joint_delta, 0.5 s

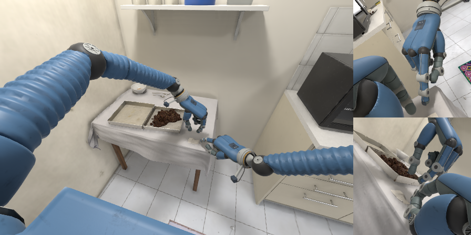R joints 87 32 47 103 -26 32 -58, 664 -39 761, 28 25 -93, 69 62 38, 0, tips 56 124 151, 50 176 193, 9 64 103, -19 60 95. L joints 98 21 48 66 -19 -44 -83, 749 104 854, 1 -1 -100, -3 100 -1, 12, tips 27 -48 198, 29 -101 200, 11 -70 119, -18 -65 106. Torso joints 303. Camera 100 24 1479, 74 22 -64, 29 -96 0

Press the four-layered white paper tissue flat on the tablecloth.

R500508500499495491503501t500500500i500499500m500500500r500500500 L532507494518505492525499t500500500i500500500m500500500r500500500
